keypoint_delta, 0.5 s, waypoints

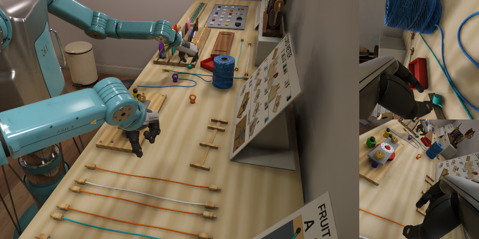R -89 491 562, 0 100 0, 47 0 89, 25, tips 15 19 124, 15 75 125, 7 43 74. L 37 589 1262, 3 83 56, -100 0 5, 10, tips 15 -28 124, 16 -64 125, 7 -43 73. Base. Camera 643, -1 59 81, 100 1 0

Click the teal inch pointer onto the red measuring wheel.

R500500500502500504498500496t500500500i500499500m500500500 L524507510471499492455499505t500494500i500504501m500500501 B500500500
